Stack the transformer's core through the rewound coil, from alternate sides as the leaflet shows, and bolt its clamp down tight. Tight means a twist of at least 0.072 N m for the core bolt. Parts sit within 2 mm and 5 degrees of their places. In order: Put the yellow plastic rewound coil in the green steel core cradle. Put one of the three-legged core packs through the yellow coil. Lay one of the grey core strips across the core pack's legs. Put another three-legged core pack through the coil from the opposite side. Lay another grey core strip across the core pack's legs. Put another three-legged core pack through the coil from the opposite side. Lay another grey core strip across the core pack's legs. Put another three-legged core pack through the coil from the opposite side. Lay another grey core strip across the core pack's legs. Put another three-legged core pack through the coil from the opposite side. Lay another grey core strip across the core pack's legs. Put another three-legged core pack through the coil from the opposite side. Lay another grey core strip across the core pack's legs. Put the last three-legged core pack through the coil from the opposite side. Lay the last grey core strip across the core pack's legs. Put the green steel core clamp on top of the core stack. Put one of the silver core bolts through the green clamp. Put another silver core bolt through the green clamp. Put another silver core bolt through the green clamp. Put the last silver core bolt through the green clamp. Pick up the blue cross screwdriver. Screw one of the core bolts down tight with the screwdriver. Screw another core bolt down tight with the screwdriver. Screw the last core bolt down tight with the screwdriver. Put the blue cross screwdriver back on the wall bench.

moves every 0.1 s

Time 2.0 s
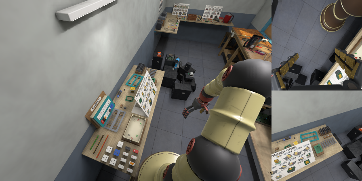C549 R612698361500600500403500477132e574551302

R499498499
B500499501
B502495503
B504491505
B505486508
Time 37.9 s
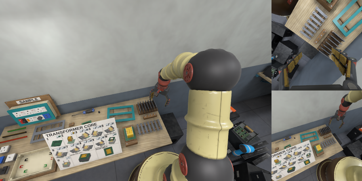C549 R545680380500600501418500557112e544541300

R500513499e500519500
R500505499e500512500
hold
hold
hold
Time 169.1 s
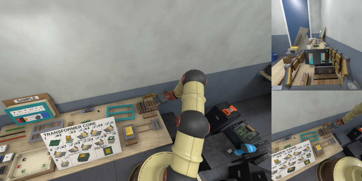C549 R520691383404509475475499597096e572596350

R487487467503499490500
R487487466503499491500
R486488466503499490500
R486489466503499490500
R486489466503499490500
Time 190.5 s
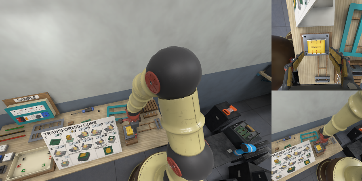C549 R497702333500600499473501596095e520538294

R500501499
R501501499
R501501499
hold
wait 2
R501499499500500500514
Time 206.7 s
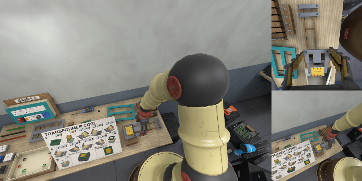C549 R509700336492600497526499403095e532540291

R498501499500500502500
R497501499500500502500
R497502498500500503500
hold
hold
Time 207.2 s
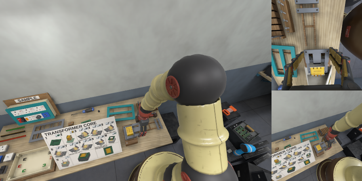C549 R508702335488599496526500403095e532541292

hold
hold
hold
R500499500499500500500
R498499499
R497498499
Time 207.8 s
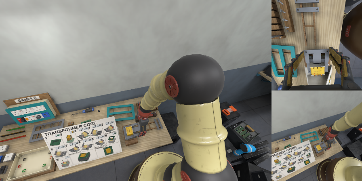C549 R507702335488599496526499403095e531541292

R497498498
R497498498
R497498498
R498498499500500501500
R499498499
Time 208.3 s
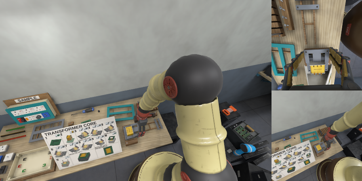C549 R505702335488599496526499403095e531541292

hold
hold
hold
R498499499
R495499498
R494499497
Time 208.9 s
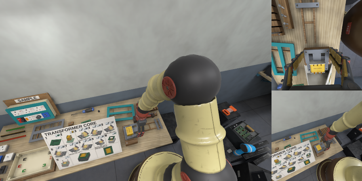C549 R503702334488599496526499403095e530541292

R494498497
R494498498
R494498498
R494498498
R494498498
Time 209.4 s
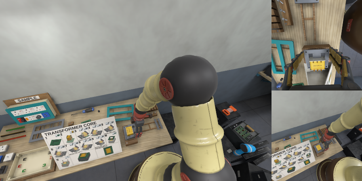C549 R500702333488599496526499403095e528541292

R494498497
R494498497
R494499497
R494499498500500501500
hold
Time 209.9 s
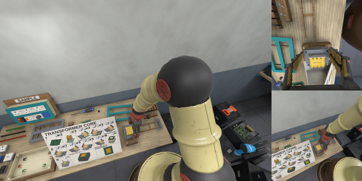C549 R496703332487599496526499403095e526541292

hold
R501498500
hold
hold
R499498499
R498497499500500501500
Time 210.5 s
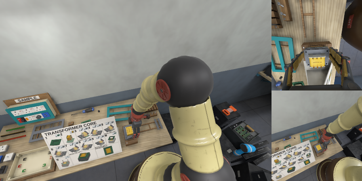C549 R496703332487599496526499403095e526541292

R499498499500500502500
R501499499500500503500
hold
hold
hold
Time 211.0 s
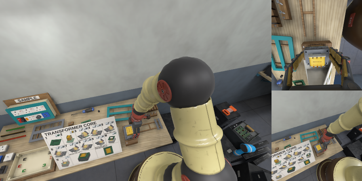C549 R495703332484599495526500403095e527542291

R501498499500500500514
R501498499500500500510
hold
hold
hold
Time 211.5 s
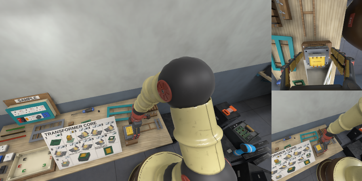C549 R495703332485599495526500403106e527542291

R501499500
hold
hold
hold
R506488500
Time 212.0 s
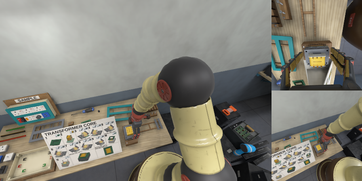C549 R496702332485599495526499403106e527542292

R511479502
R519480505500500499500
R525490506500500497500
R529498509501500496500
R531501510501500496500
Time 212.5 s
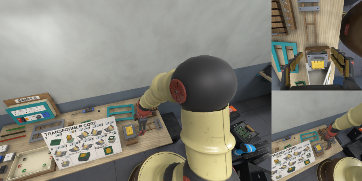C549 R506697336488599496526500403106e532538287

R532503510501500497500
R533504510501501497500
R532505511
R532506512
R531506512501500498500
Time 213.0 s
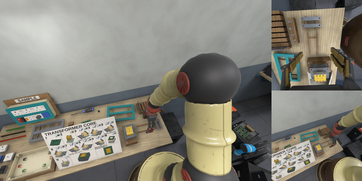C549 R522699342490599497525500403106e537540292

R532506512
R532505511
R532504511500501498500
R531504512
R529506512
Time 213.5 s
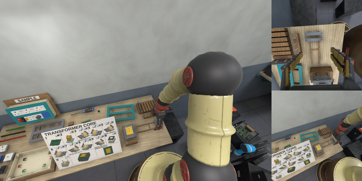C549 R538702348492600497524499403106e543542297

R524511509501500498500
R518516507
R510524504
R505529503
R503532501
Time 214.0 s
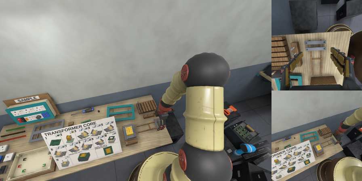C549 R544714351493600498524499403106e547549308

R502530500
R501518500
hold
R500498499
hold
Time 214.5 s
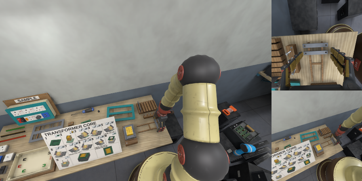C549 R545721352493600498524500403106e547555314

hold
hold
R500499500
R499499500
hold
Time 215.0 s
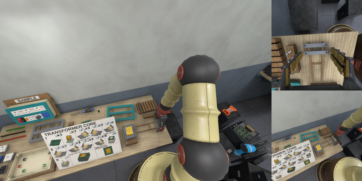C549 R544721352493600498524500403106e547555314

R500499499
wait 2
R500500500
R500501500
R501502501
R501502501
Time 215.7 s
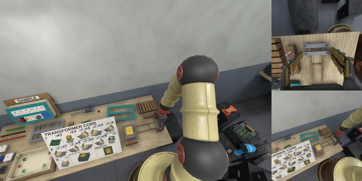C549 R545722352493600498524500403106e547555315

hold
hold
R500499499500500500487
hold
hold
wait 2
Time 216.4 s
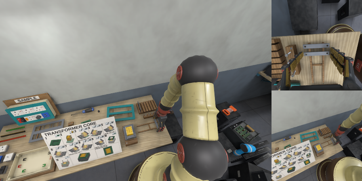C549 R545723353493600498524500403102e547556316

hold
hold
hold
R500498499500500500496
hold
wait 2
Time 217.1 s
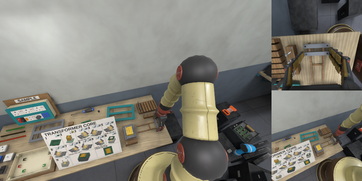C549 R545722353493600498524499403095e547556316

R501499499
hold
hold
hold
R500485499
R499472499
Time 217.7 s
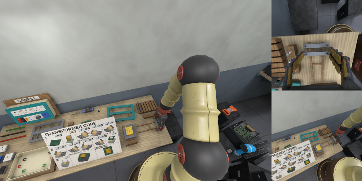C549 R545719352493600498524500403095e547555314

R493466497
R486471493
R479477490
R474481489
R472483487500499501500
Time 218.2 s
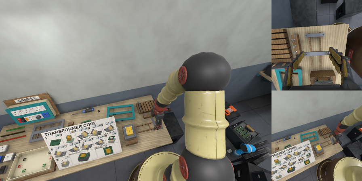C549 R535707349494600498524500403095e542546302

R472482487
R473482487
R473482488
R474483487
R474482488
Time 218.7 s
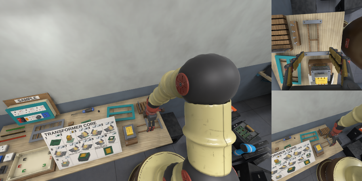C549 R521698342494600499525500403095e537540291

R474483487499499501500
R473484488
R472487487
R471489487
R470492488
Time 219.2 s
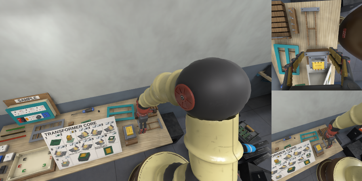C549 R506692336494600498526500403095e533537283

R469496489500500501500
R468497490
R467497489
R467497489
R469499490
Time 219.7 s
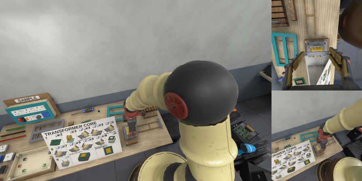C549 R489691331494600499526500403095e528537281

R476503493
R483506495
R490507496
R493504497
R496502498
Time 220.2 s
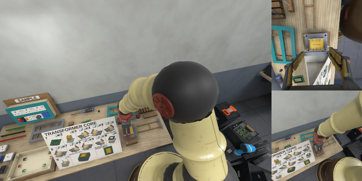C549 R482694329494600498526500403095e523538283

R498500499
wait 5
R502498499
hold
hold
R501498499
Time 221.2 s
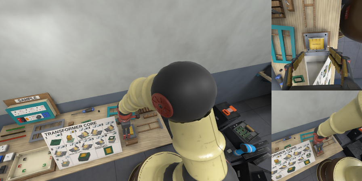C549 R482694329493600498526500403095e522539283

hold
R501499499
R502502499
R502505499
R501507500
R501507500
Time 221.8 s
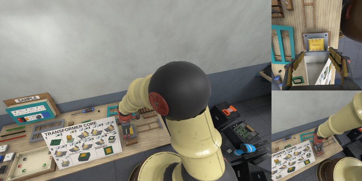C549 R482697329493600498526500403095e521540285

R501507499
R501507498
R501506498
R500505499
R500503500
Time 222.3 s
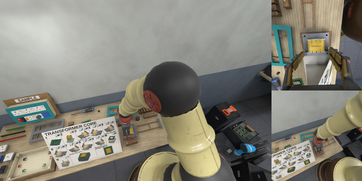C549 R482701328493600498526500403095e519542287

R501502499
hold
hold
R501499500
R501499500
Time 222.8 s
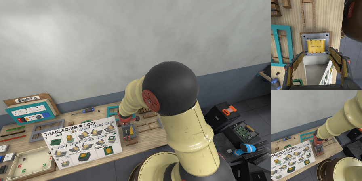C549 R482702328493600498526500403095e518542288

hold
hold
R502499499
R503499500
R503500500
R502500500
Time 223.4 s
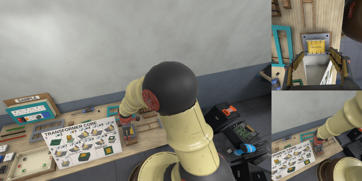C549 R482702329493600498526500403095e519542289

R502501500
R501501500
hold
hold
R501500499500500501514
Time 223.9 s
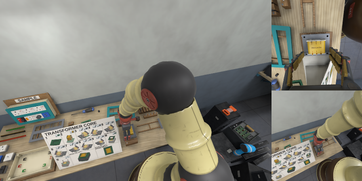C549 R482703329494600498526499403095e518543289

R501500499500500501510
hold
hold
hold
hold
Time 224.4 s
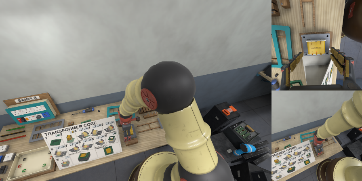C549 R482703329493600497526499403105e518543290

hold
hold
R502487500
R503476500
R503470500
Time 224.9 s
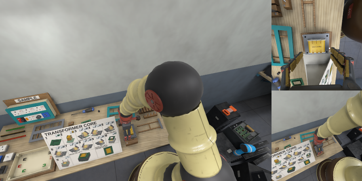C549 R483699329493600498526500403105e521541286

R504473500500501500500
R504480502499507502500
R506486503497513505500
R507490504496516506500
R507490505496516506500
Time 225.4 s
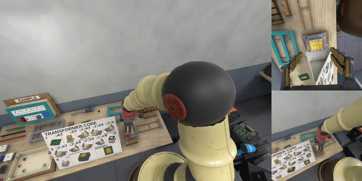C549 R484690330488599497514498401105e528537281

R507491505496516506500
R508492506495516506500
R508492507495516505500
R508492508495516505500
R508493509494516505500
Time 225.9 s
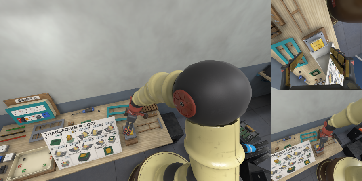C549 R488686334475597493482489402105e532536280

R509494510493516505500
R508495511493516505500
R508495511494515505500
R509495511493515505500
R510496512493515505500
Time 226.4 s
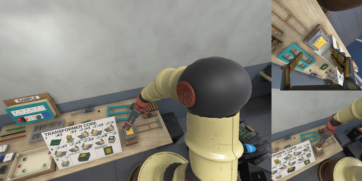C549 R492684340464593490457474413105e535537285

R510496512492515505500
R510496512492515505500
R509496514491515505500
R508497515491515504500
R508498515490514504500
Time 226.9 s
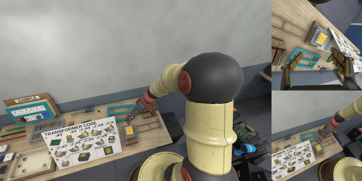C549 R496682347453587487439457433105e538540292

R509498514490514504500
R510499515490514505500
R509500516490514505500
R509501515489513504500
R509501515489513504500
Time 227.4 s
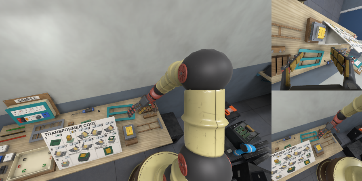C549 R500683355443580484429442460105e542544303

R509501515489513504500
R509500515489513504500
R508501515488513503500
R508502515488512503500
R507503515488512504500
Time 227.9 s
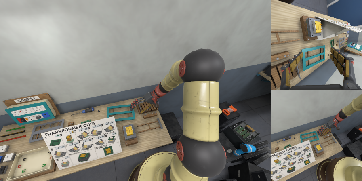C549 R504684363434573481428432491105e547550313

R507503515487512504500
R506504514487511504500
R506504514487511504500
R506505514486511503500
R507505515486510503500
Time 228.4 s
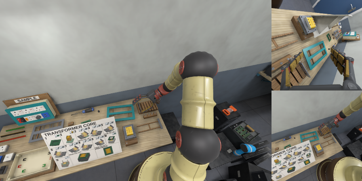C549 R507686370426564479433428519105e552558324

R506506514486510503500
R506506514486510503500
R506506513486510503500
R505507513486509504500
R504508512485509504500
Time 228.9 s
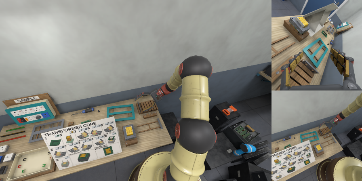C549 R510691379418553477444435551105e557568335

R504508512484509503500
R504508511484508503500
R503508510485508503500
R502509509485507503500
R502509509484507503500
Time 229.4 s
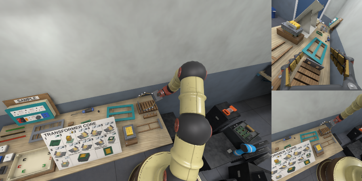C549 R512696385412541476456451575105e561580343

R502510509484507503500
R502511508484507502500
R501511506484506502500
R500511506483505503500
R500512505483505503500
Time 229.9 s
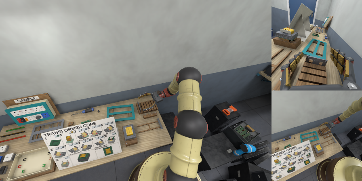C549 R513702390408530474466475591105e565594350

R499512504483505503500
R499512503483505503500
R498512503485504502500
R499513501490502501500
R499513500
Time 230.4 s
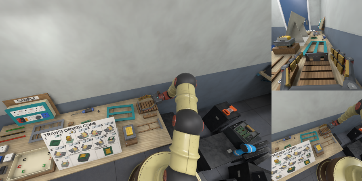C549 R513709392405519474473500596105e566607355

R499511499500501500500
R499507499
R500503498
R500501498
R499500499
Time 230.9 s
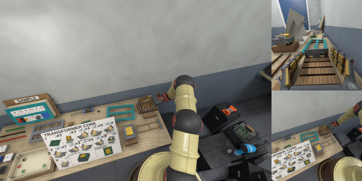C549 R513713392405519474474500597105e567610356

hold
hold
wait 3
R498498498
hold
hold
